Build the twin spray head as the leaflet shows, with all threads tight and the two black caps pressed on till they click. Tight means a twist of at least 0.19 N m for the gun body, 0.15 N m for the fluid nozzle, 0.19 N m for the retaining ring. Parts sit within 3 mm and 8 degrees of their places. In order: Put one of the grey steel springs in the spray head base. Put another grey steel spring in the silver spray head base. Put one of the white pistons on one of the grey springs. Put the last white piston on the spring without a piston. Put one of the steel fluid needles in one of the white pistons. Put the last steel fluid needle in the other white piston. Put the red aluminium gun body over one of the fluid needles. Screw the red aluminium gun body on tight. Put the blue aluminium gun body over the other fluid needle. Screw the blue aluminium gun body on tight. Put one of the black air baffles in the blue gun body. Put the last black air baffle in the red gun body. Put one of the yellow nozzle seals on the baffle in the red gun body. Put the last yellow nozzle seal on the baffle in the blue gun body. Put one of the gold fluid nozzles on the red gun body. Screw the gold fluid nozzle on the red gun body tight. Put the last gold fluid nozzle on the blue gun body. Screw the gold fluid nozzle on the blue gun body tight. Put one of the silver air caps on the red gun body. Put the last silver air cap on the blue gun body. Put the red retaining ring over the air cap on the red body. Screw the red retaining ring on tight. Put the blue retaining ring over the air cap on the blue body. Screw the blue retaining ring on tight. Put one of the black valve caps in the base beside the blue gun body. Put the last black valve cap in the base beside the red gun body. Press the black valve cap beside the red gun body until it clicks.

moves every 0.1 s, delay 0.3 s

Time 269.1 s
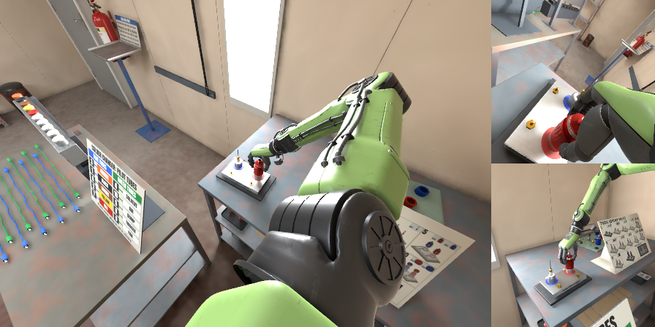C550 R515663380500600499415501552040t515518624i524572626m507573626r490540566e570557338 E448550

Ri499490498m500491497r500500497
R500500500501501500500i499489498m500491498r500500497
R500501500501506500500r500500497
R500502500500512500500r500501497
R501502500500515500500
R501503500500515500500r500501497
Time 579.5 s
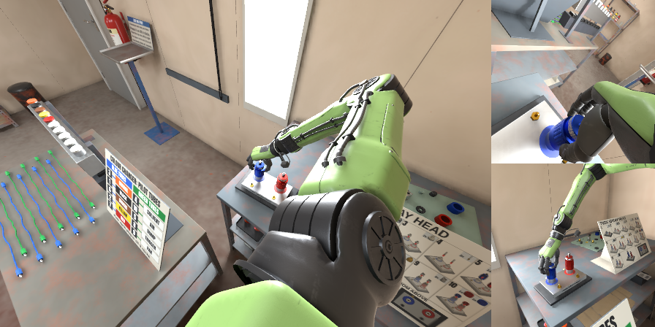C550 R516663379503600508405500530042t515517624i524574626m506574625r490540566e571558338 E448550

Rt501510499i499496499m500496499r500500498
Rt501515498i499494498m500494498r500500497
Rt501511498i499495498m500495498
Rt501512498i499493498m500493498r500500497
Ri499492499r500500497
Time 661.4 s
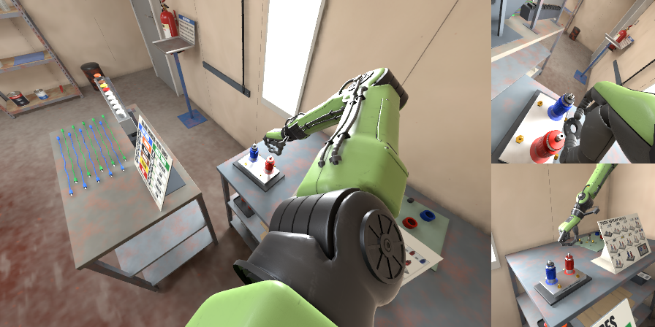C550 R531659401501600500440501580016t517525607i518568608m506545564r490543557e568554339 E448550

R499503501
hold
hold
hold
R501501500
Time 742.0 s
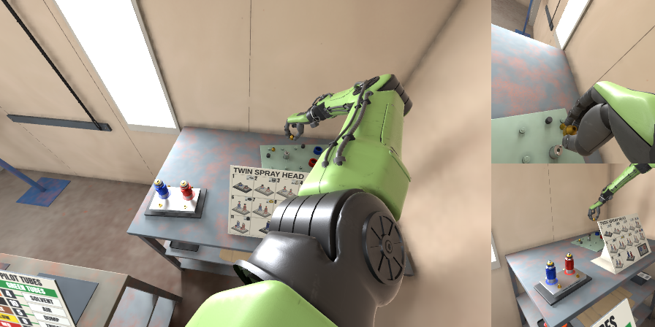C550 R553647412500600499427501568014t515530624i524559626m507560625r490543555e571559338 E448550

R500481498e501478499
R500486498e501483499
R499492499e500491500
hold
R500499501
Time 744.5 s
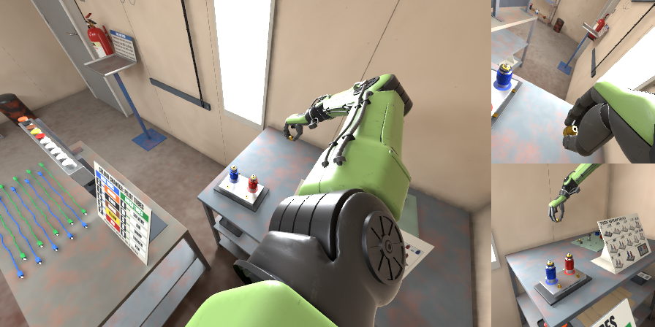C550 R553648411500600499427501569014t515530624i524559626m506560626r490543555e572558337 E448550

hold
hold
hold
R496502498
R493505495500499500500
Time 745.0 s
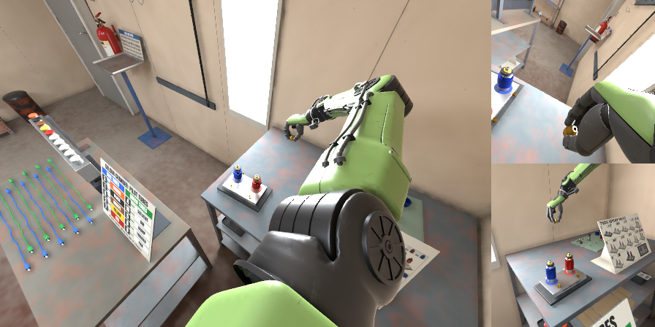C550 R553648411500600500427500569014t515530624i524559626m506560626r490543555e571558337 E448550

R489508492500498500500
R484510490500497501500
R479511487501497501500
R476512485500496501500
R475512484500496501500
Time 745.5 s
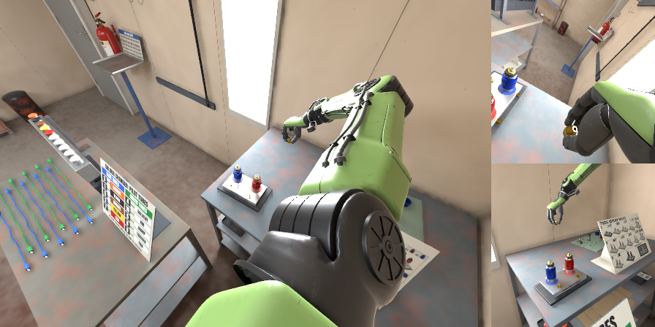C550 R550651409500600499426500567014t515530624i524559626m506560626r490543555e571558337 E448550

R476512483500496501500
R476510482501496501500
R477509482501496501500
R477508481501497501500
R477508481500496502500
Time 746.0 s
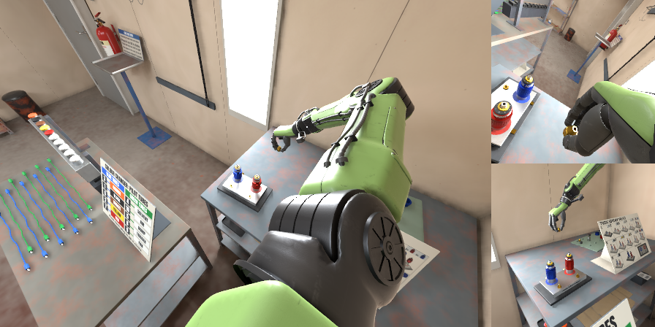C550 R538657401498600500422499562014t515530624i524559626m506560626r490543555e572559337 E448550

R477506480500496502500
R477505480500496501500
R477504479501496501500
R478504480501496501500
R480502481500497502500
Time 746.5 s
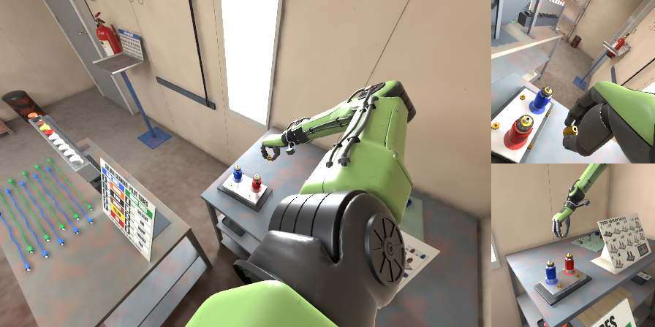C550 R526661391496600501418496557014t515530624i524559626m506560625r490543555e573560336 E448550

R483501483500497501500
R487501486501498501500
R491500490
R496500495500499501500
R499499498
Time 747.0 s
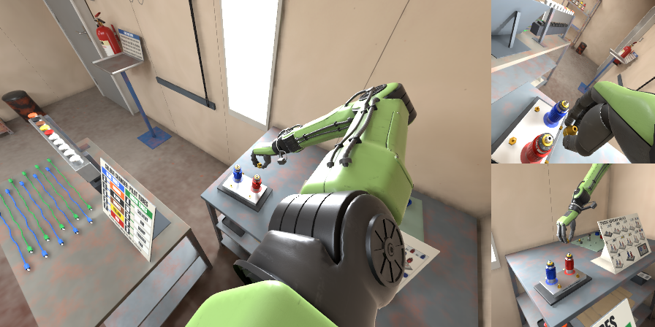C550 R516662382494600502415494552014t515530624i524559626m506560625r490543555e574561335 E448550

hold
hold
R499501500
R499505500e499505501
R500513500e499512501
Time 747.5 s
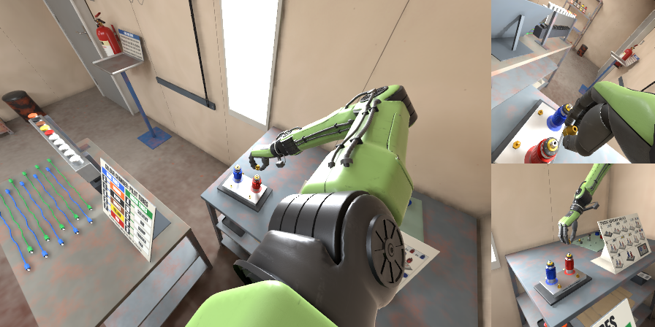C550 R514663380493600502414493551014t515530624i524559626m506560625r490543555e574562335 E448550

R500520500e500519500
R500522500e500522500
R499518500e499518501
R499509500e499509501
hold
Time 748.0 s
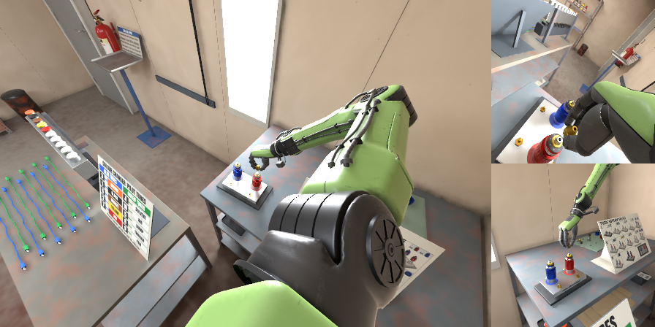C550 R514663380494600502414493551014t515530624i524559626m506560625r490543555e574562335 E448550

hold
hold
hold
hold
R500503500
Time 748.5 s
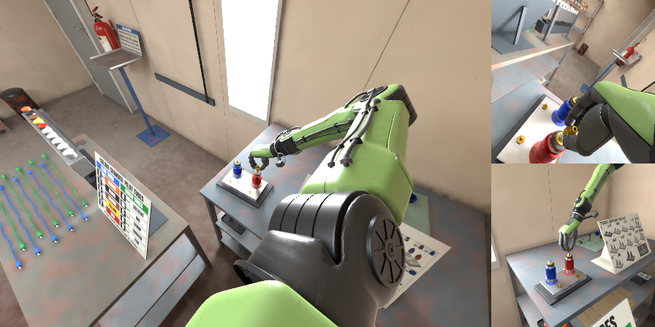C550 R514662380493600502414493551014t515530624i524559626m506560625r490543555e574562335 E448550

R500507500e500507500
R500508500e500508500
R500505500e499505501
hold
hold
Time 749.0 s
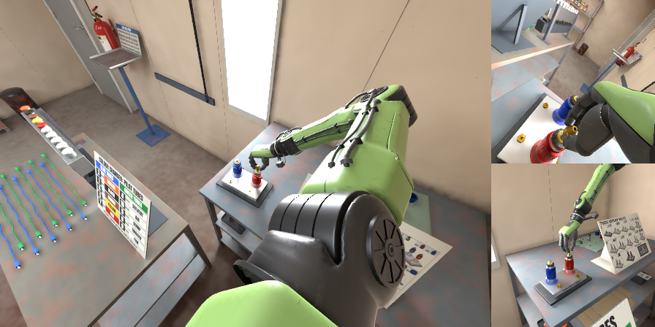C550 R514663380493600502414493551014t515530624i524559626m506560625r490543555e574561335 E448550

hold
R499500499
hold
Rm500495498
hold
hold
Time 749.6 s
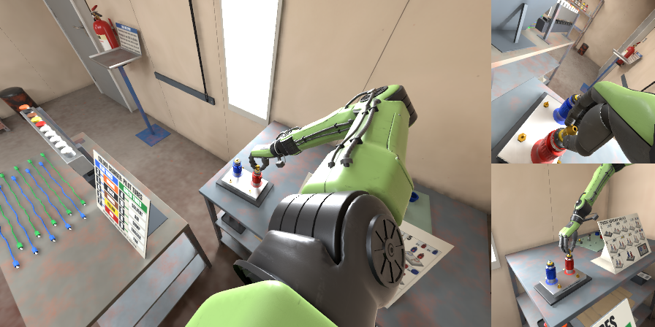C550 R514663380493600502414493551014t515530624i524559626m506560625r490543555e574562335 E448550

R500501499
R500504499e499503500
R500506500e499505501
hold
hold
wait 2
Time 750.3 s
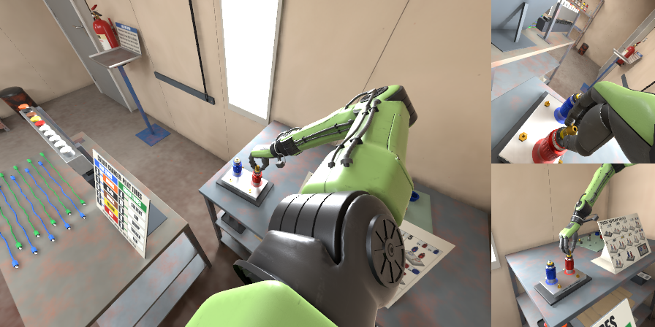C550 R514663379493600502414493551014t515530624i523558626m506560625r490543555e574562335 E448550

hold
R500501500
R500503500
hold
hold
hold
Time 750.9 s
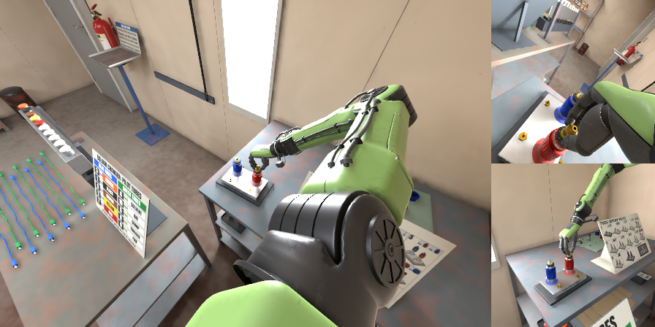C550 R514663380493600502414493551013t515530624i523558626m506559625r490543555e574561335 E448550

hold
R500501499
R500500499
R500499500
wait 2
R500501500499506499500
R500502500498512498500
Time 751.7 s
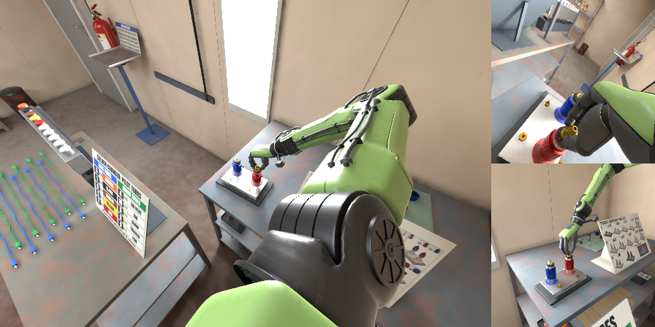C550 R514662380493600502414493551013t515530624i523558625m506559625r490543555e574562335 E448550

R500502500498514497500
R500501500499514497500
R500501500500514498500
R500501500500514499500
R501501500500514500500
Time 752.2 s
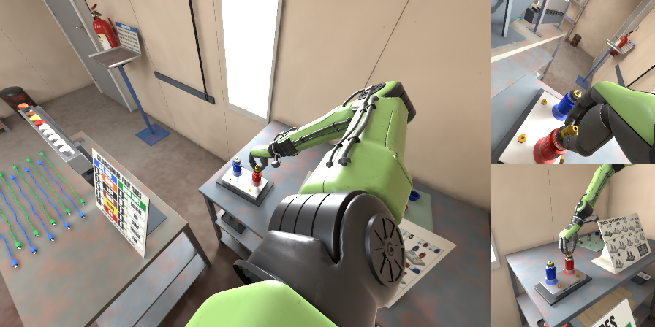C550 R514663380496600501421496562013t514530624i523558625m506559625r490543555e573560336 E448550

R501500500500514500500
R501499500498514499500
R500499500497514498500
R500500500498514498500
R500501500499514499500
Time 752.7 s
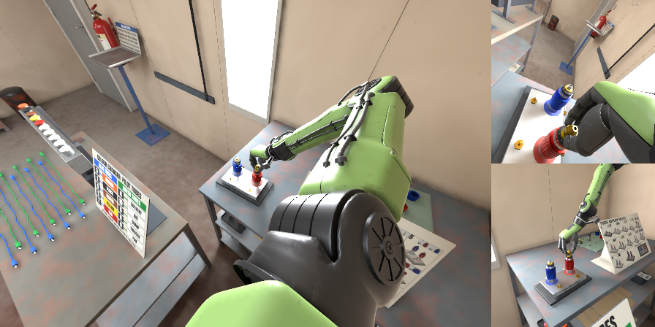C550 R514663380498600501439498579013t514530624i523558625m506559625r490543555e571558338 E448550

R500501499500514500500
R500501499501513500500
R500501499501508500500t503507499
R500501499501503500500t502505499i500497499m500496498
Rt501502500i500499500m500499500
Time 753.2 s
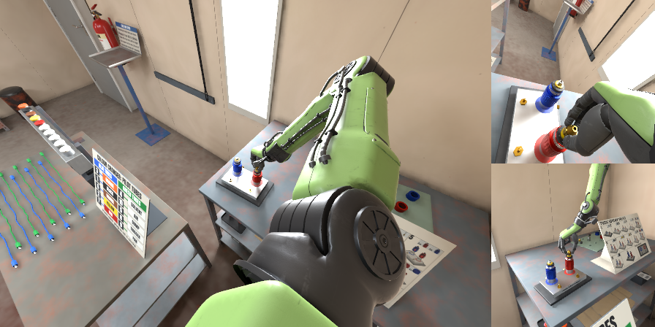C550 R514663380499600498461501592013t514531624i524558625m506559625r490543555e560551344 E448550

Rt500499500i500501500m500501500
Rt500498500i499502500m500502500
Rt500496500i499503500m500503500
Rt500495500i500504500m500504500
R500500500t500494500i500511500m500510500r500498505
